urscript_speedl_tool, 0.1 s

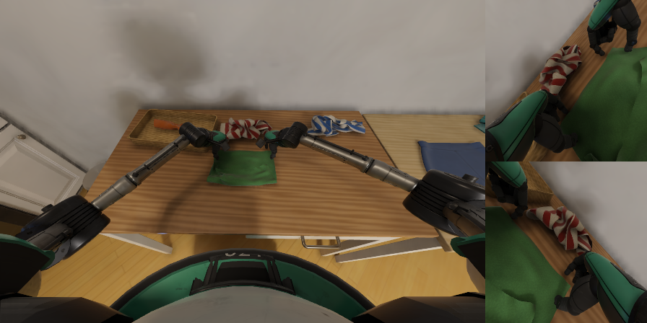R 115 546 445, 0 100 0, -27 0 96, 28, tips 15 17 124, 15 76 125, 6 44 74, -10 40 66, -21 39 59. L -95 546 440, 0 100 0, -41 0 -91, 26, tips 15 -18 125, 15 -76 125, 7 -43 74, -10 -40 66, -21 -39 60. Base. Head 0 52. Camera 1381, 0 81 58, 100 0 0

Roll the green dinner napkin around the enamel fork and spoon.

speedl(in_tool([0.007, -0.005, 0.001, 0.00, 0.00, 0.00]), a=5) # right
rq_move(229) # right
set_thumb([0.000, 0.000, 0.000]) # right
set_index([0.000, 0.000, 0.000]) # right
set_middle([0.000, 0.000, 0.000]) # right
set_ring([0.000, 0.000, 0.000]) # right
set_little([0.000, 0.000, 0.000]) # right
speedl(in_tool([0.009, 0.000, 0.002, -0.12, 0.05, 0.00]), a=5) # left
rq_move(206) # left
set_thumb([0.000, 0.000, 0.000]) # left
set_index([0.000, 0.000, 0.000]) # left
set_middle([0.000, 0.000, 0.000]) # left
set_ring([0.000, 0.000, 0.000]) # left
set_little([0.000, 0.000, 0.000]) # left
set_base([0.000, 0.000, 0.00])
set_head([0.00, 0.00])
